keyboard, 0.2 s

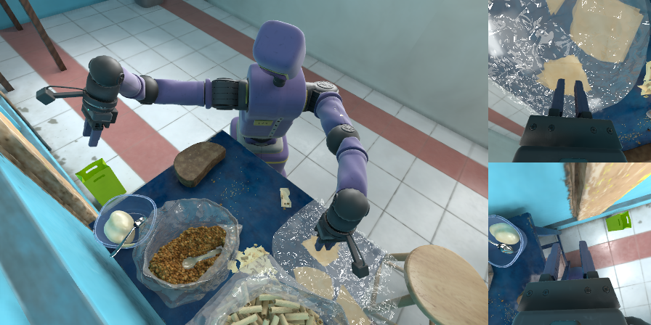R -341 492 408, -42 85 -33, -62 0 79, 30. L 249 603 190, 1 99 -15, -100 0 -10, 15. Camera 632, 7 81 58, 100 -8 0

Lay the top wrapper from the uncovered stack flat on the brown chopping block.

L> f6 w1
